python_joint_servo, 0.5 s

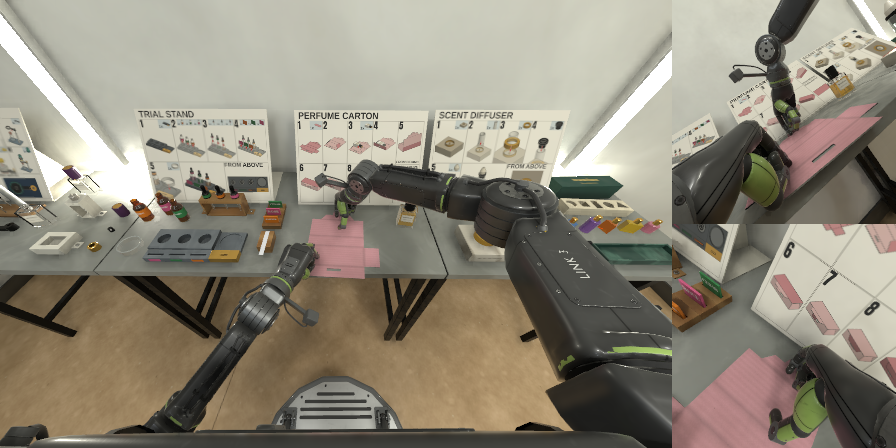R joints 83 14 -101 65 79 -53 52, 592 -9 13, -26 17 -95, 96 14 -24, 36, tips 15 11 114, 15 80 114, 6 44 75, -10 40 66, -21 39 59. L joints -4 20 -29 119 -9 -30 27, 456 56 9, 59 -29 -75, -71 26 -66, 0, tips 22 -44 80, 17 -50 125, 6 -43 74, -10 -40 66, -22 -39 60. Torso joints 331. Base. Camera 97 0 539, 68 0 -74, 0 -100 0
right.servo_j([1.455, 0.252, -1.754, 1.127, 1.372, -0.921, 0.914])
right.gripper.move(0.036)
right.move_thumb(0.015, 0.011, 0.114)
right.move_index(0.015, 0.080, 0.114)
right.move_middle(0.006, 0.044, 0.075)
right.move_ring(-0.010, 0.040, 0.066)
right.move_little(-0.021, 0.039, 0.059)
left.servo_j([-0.064, 0.345, -0.507, 2.078, -0.154, -0.517, 0.480])
left.gripper.move(0.000)
left.move_thumb(0.022, -0.044, 0.080)
left.move_index(0.017, -0.050, 0.125)
left.move_middle(0.006, -0.043, 0.074)
left.move_ring(-0.010, -0.040, 0.066)
left.move_little(-0.022, -0.039, 0.060)
torso.move(0.331)
base.move(0.000, 0.000, 0.000)

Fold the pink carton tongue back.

right.servo_j([1.463, 0.254, -1.746, 1.124, 1.383, -0.935, 0.902])
right.gripper.move(0.040)
right.move_index(0.015, 0.088, 0.115)
right.move_middle(0.006, 0.043, 0.074)
left.servo_j([-0.062, 0.340, -0.511, 2.055, -0.157, -0.516, 0.478])
left.move_thumb(0.022, -0.045, 0.081)
left.move_index(0.016, -0.054, 0.125)
